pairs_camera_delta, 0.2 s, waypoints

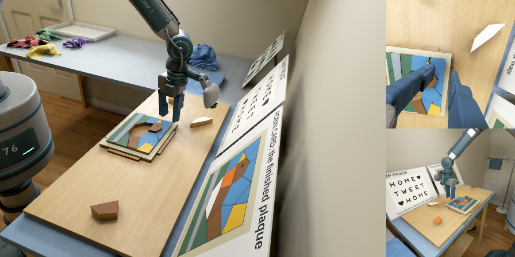R -64 -39 854, -10 81 58, 87 35 -35, 34. Camera 554, 9 -81 -58

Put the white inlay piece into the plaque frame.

position x=+35 y=-8 z=+18 rotation rx=-0.9 ry=+7.5 rz=+4.9 grip=+1
